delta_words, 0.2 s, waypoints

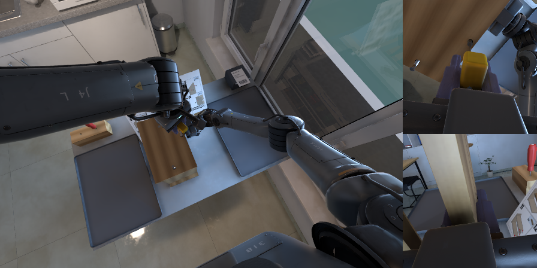R -150 743 258, -92 0 -38, -38 0 92, 20. L -77 532 212, 0 100 0, 68 0 74, 26. Base. Camera 963, 0 94 33, 100 0 0

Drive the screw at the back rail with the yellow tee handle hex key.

R right 0 tipaway 0 close 20 L up 5 ccw 12 close 26 B500500500
